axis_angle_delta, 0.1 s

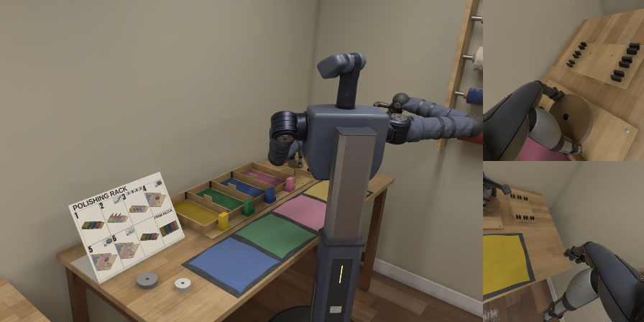R 420 -321 357, 0 0 -100, 100 0 0, 96, tips 15 -12 123, 21 106 124, 4 106 125, -13 107 122, -28 104 102. L 673 43 100, 0 0 -100, -94 -33 0, 85, tips 16 3 125, 23 -98 127, 6 -95 126, -10 -43 56, -22 -42 50. Base. Camera -1539 505 1009, 92 -7 -38, -6 -100 4

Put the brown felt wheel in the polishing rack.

right position: 0.0 0.1 0.0; thumb: 0.0 0.0 0.0
left position: 0.0 0.0 -0.5; rotation: -0.88 -0.34 -0.33 0.1; gripper: 7.0; thumb: 0.0 -2.4 0.1; index: -0.1 0.5 0.1; middle: 0.0 1.3 -0.1; ring: 0.0 0.0 0.0; little: 0.0 0.0 0.0
base: 0.0 0.0 0.0
